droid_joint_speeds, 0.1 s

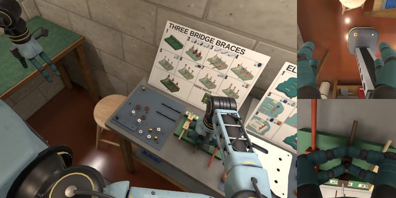R joints 80 71 -96 97 85 -75 -75, 460 -380 889, 0 0 -100, -20 98 0, 0, tips 19 -6 110, 19 7 109, -19 10 110, -19 -10 110. L joints -7 126 13 140 -62 66 -39, 318 250 1047, 0 0 -100, 0 -100 0, 112, tips 19 66 131, 19 -66 131, -19 -66 131, -19 66 131. Torso joints 728. Base. Camera 93 -344 1553, 51 29 -81, 52 -86 2

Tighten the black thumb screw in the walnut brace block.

[-0.04, -0.03, 0.03, -0.02, -0.01, 0.01, 0.49, 1.00, 0.000, 0.009, -0.018, 0.000, -0.017, -0.017, 0.000, -0.021, -0.020, 0.000, 0.019, -0.019, 0.01, 0.00, 0.00, 0.00, 0.00, 0.00, 0.00, 0.00, 0.000, 0.000, 0.000, 0.000, 0.000, 0.000, 0.000, 0.000, 0.000, 0.000, 0.000, 0.000, 0.000, 0.000, 0.000, 0.00]
